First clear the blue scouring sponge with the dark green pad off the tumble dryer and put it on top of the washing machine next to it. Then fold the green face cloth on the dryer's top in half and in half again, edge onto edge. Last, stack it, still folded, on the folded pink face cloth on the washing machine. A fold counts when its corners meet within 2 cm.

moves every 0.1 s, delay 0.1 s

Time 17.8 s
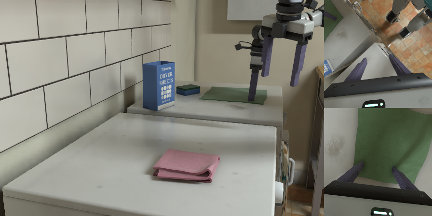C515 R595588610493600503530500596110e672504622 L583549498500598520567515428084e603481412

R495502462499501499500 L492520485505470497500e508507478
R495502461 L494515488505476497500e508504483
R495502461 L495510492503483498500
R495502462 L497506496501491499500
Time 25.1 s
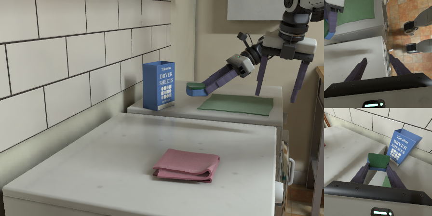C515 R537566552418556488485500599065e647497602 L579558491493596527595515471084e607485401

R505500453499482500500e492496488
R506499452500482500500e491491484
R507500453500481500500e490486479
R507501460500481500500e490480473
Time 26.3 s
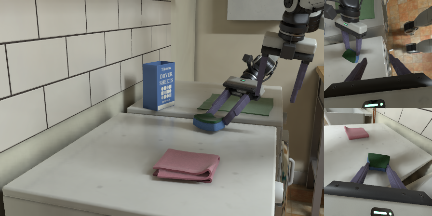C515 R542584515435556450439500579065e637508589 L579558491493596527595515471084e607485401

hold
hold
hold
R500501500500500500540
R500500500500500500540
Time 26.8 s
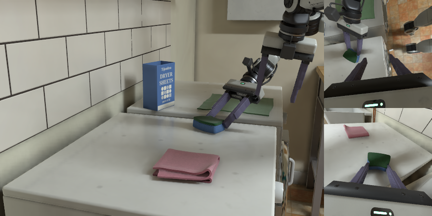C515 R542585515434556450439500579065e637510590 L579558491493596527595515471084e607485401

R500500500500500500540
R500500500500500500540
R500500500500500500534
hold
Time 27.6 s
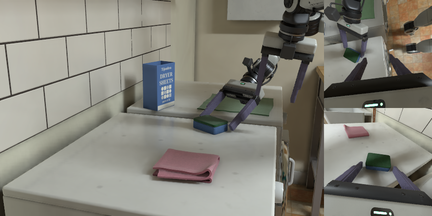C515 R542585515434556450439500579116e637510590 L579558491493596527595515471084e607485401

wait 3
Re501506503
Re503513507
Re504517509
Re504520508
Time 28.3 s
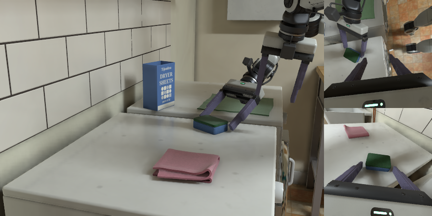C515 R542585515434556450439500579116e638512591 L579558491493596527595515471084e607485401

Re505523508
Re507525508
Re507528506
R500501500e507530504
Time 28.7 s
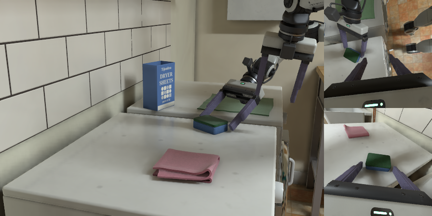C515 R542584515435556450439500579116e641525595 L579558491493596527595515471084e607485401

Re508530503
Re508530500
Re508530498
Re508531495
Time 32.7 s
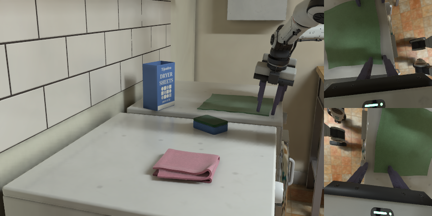C515 R611587601482598496408485535076e693520629 L592587552495596528593515467039e597495463

hold
hold
hold
hold
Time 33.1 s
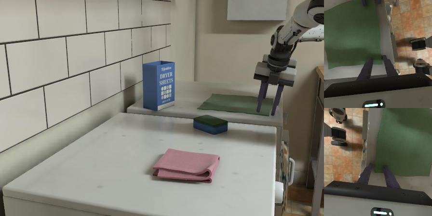C515 R612587601484599495407487535041e693521629 L592587552495596528593515467039e597495463

R496503502500500502460 L500504500499500500461
hold
hold
R499501500
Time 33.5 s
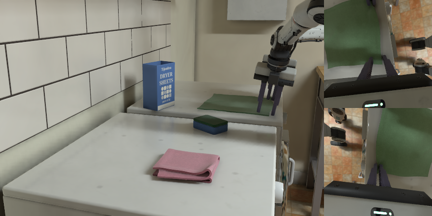C515 R611588601483598495408485536004e693521629 L593587552495596527593514467017e597495464

hold
hold
R500499500 L500500500
R503490498500500500500 L503490498
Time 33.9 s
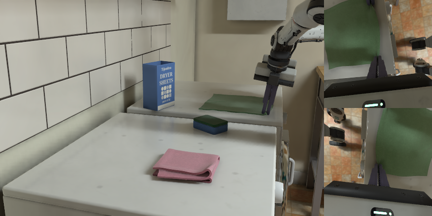C515 R611588601482598496408485536004e694521629 L592587552494596528593515467003e597495464

R507479495 L506480496500500501500
R513472491501500501500 L513473491
R517473489 L518474488500500501500
R516479489 L516480489
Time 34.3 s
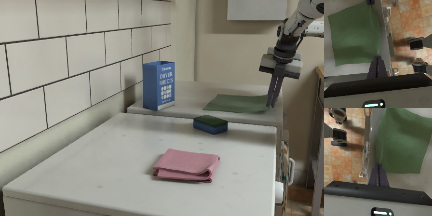C515 R616577598481598497408483535004e697518630 L597577549493596528593517467003e599487459

R512486492500500500500 L512487492500500500500
R506494496 L506494495
hold
L500500500
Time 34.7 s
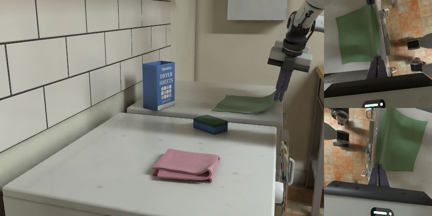C515 R619573596481598497408483535004e699517630 L601574546492596528593517467003e600484457

hold
hold
R485489505500501502500 L485489505501500501500
R470479510501502503500 L470479511501501503500
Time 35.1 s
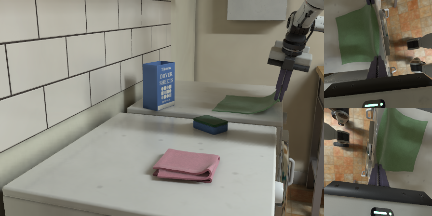C515 R619573596480598497408483535004e699517630 L600573546492596528593517467003e599484457

R463479513502501503500 L463478513501501503500
R461484514502501504500e476494496 L462483514501500504500e500504503
R459490514502501506500e479495495 L459490515502499506500e502503511
R459498514503501507500 L458498515502499507500
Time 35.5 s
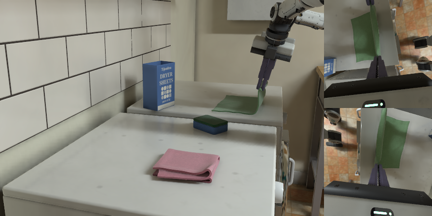C515 R602565602475597499410478537004e689515629 L584565552488595530592522467003e599485458

R462507514503500506500 L461506514502499506500
R466514513502500505500 L465513512502500505500
R469519511502501505500 L468518511502500504500
R471522510502500505500 L470521511502499504500
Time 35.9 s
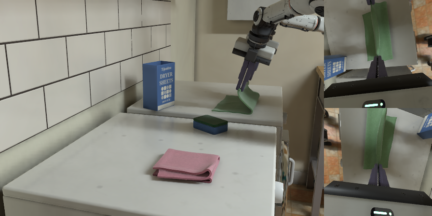C515 R586568608469595502412470536004e680516626 L568568558481593532590530468003e599491464

R475523509502500504500 L475522510501499504500
R480523508501500503500 L479521508501500504500
R483522506501500503500 L482521506501500503500
R486521505501500503500 L485521505501499503500
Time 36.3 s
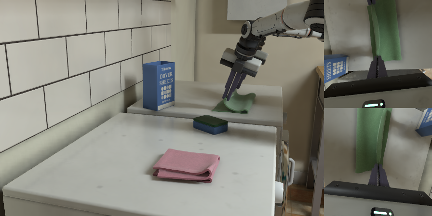C515 R575579611464593504413465536004e673521623 L556579563477591534589534469003e599502471

R489517504 L488517504
R493512503 L492511503
R496506501501500501500 L496506501501500501500
hold
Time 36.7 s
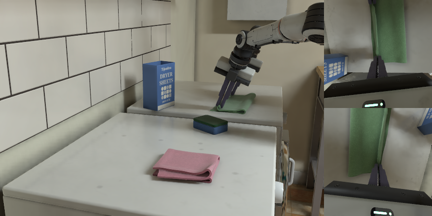C515 R572585613463593504414464536004e671523622 L553584564475591534588536470003e600507474

R501500500
L500500500
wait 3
R500500500500500500526 L500500500500500500527
hold
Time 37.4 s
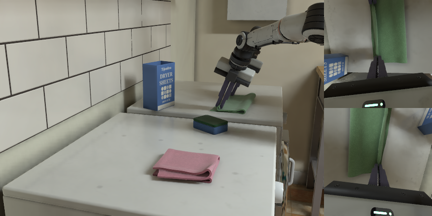C515 R572585613462592505414463536004e672523622 L553584564474590534588537470003e599507473

hold
hold
hold
hold
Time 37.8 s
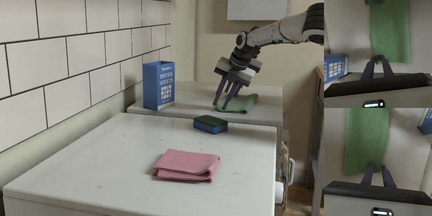C515 R572584613462592505414463535030e672523622 L553584564474590534588537470030e599507473

R500494500 L500494500
R500482500 L500482500
R501474500499502500500 L500473498
R504473501498504500500 L500471494500499499500
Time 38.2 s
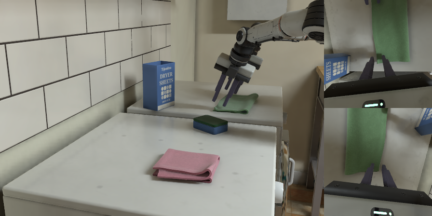C515 R572578613462592505415463537030e672521623 L553578563474590534588537470030e599503472

R506480501496511498500 L499476488501494494500
R506489500492521496500 L499484483503485487500
R506494499489527495500 L499489479504478482500
R507495500489529494500 L499489475505475480500
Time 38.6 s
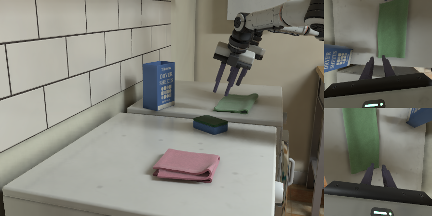C515 R575572613467594504424471558030e671519622 L552570558481592534596525485030e598500469

R508496500489530494500 L500488472505475480500
R508497499489530494500e494495497 L499488471505476480500
R509497499488529494500e496495498 L499488472505476480500
R509496500488529495500e499496500 L499488472504476480500
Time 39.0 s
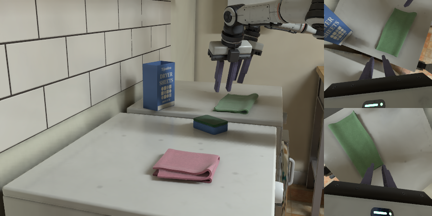C515 R578571613476597500456489589030e668517621 L552565546496593536597495523030e595499459

R509496499489530495500 L499487472504476480500e496498476
R508496499489530494500 L499487473505476480500e496498474
R508496498489529494500 L498486473505477480500
R508497499489529494500 L498487473504477480500
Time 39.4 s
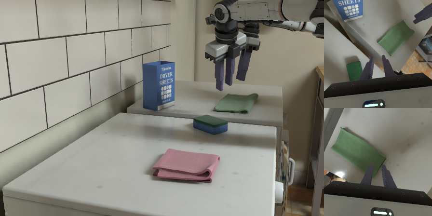C515 R582569612483598492499508600030e668516621 L551559534509589544576465554030e593498448

R507497500490526495500 L498487473504476480500
R506498499492519497500 L498487473505476480500
R504499499495512498500 L497488476504479482500
L498491483503485487500
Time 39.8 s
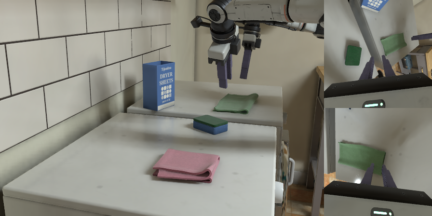C515 R585568612485598484533520592030e669516621 L550553522517582555539443573030e592499434

L499495491502491492500
hold
L500500499
L500500500
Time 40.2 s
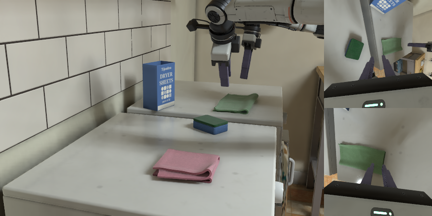C515 R585568612485597484535521591030e669516621 L550551518519579559524438575030e593499429

L500500500500500500500
R499509501500500500512
R499525502
R499536502
R500537501
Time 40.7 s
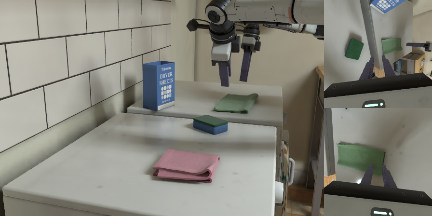C515 R585575612485598484535521591042e669520622 L550551518519579559524438575030e593499429

R500531500
R500523500
R499514500
R500506500
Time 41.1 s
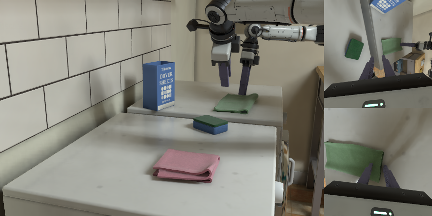C515 R585586612485597483535521591042e670524621 L550551518519579559524438575030e593499429

hold
hold
R500503500500500500460
R500503500500500500460
R500503500500500500460
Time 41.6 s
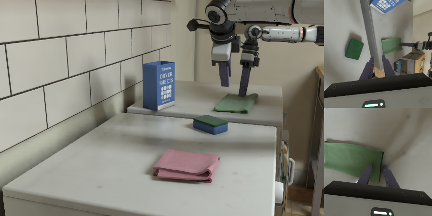C515 R585587612485598484535520591042e670524621 L550551518519579559524438575030e593499429

hold
R499501498499500500490
R500501500500501500495
R499494498500500500494
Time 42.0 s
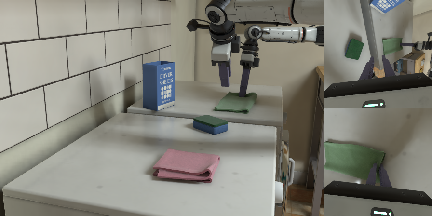C515 R585587612485598484535520591012e670524621 L550551518519579559524438575030e593499429

R497481493500500500494
R496474491500500500494
R497478493
R498487496
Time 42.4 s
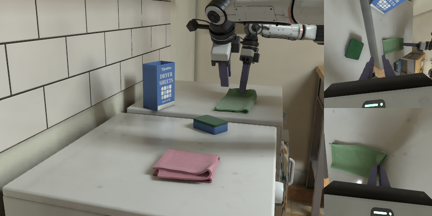C515 R584581610485598484536520591008e669522621 L550551518519579559524438575030e593499429

R499495498
hold
hold
hold
hold
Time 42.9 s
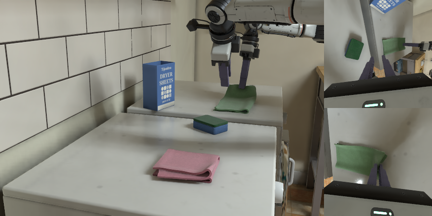C515 R583577609485598484536520591008e668520621 L550551518519579559524438575030e593499429

R494489486
R489480471
R486478464
R486483464 L500500499
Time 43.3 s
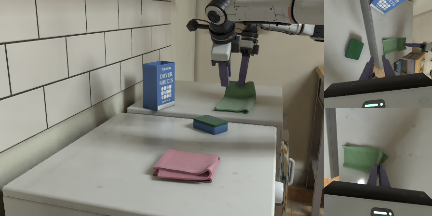C515 R580572601485598484535520591008e665519619 L550551518519579559524438575030e593499429

R485489462 L500500500
R485495461
R486502463
R486508466
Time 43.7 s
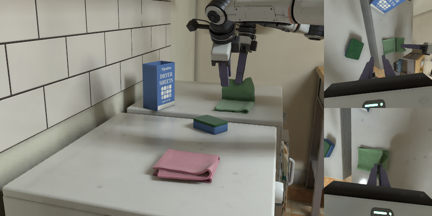C515 R573568585485598484536520591008e656517613 L549551518519579559524438575030e593499428

R487512468499500501500
R488514469
R490516473
R491517477
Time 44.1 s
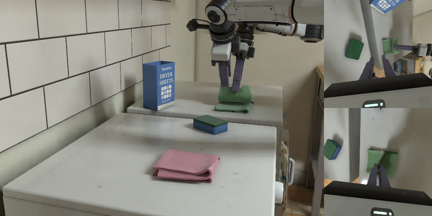C515 R568573571485597484535521591008e649518606 L550551518519579559524438575030e593499428

R492518480
R493517482
R495514486
R497510491
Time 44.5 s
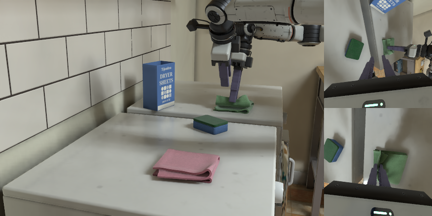C515 R564581562485597483535521591008e645522601 L550551518519579559524438575030e593499428

R498505496
hold
hold
R500500500500500500524
hold
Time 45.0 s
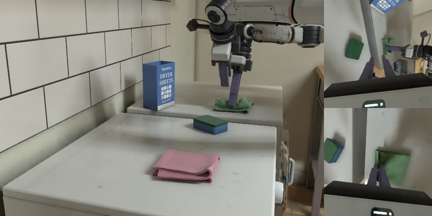C515 R564583561485597483535521591008e644523600 L550551518519579559524438575030e593499428

hold
hold
R500498500
R500488500
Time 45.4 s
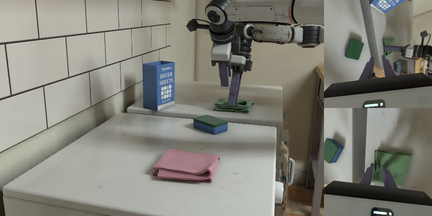C515 R564582561485597484536521591032e644523600 L550551518519579559524438575030e593499428

R501477501
R502473503501500499500
R503474508503500498500
R506478518508500495500
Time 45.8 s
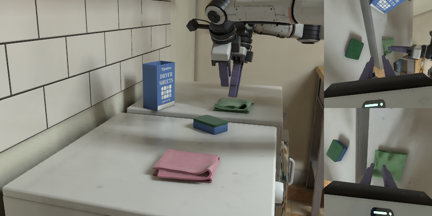C515 R564573562485598485536520591032e643519600 L550551518519579559524438575030e593499428

R510483525512500493500
R510489523511500494500
R508493517509501495500
R504497510
